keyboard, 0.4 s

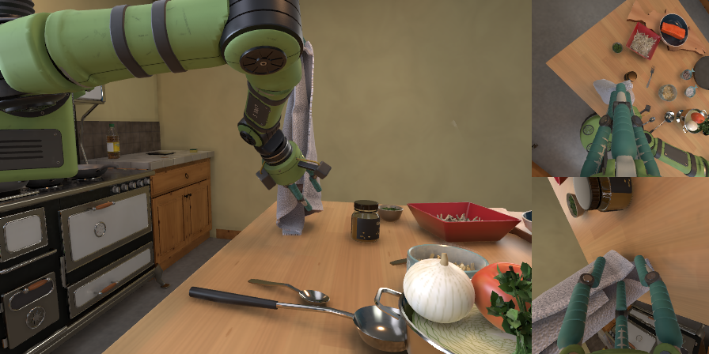R 95 164 783, 47 71 53, -3 61 -79, 48. L 82 -192 866, 58 80 16, 74 -43 -51, 4. Camera 271, 0 15 99, 100 0 0

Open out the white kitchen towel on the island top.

R> d9 f5 w11 x42 L> x4
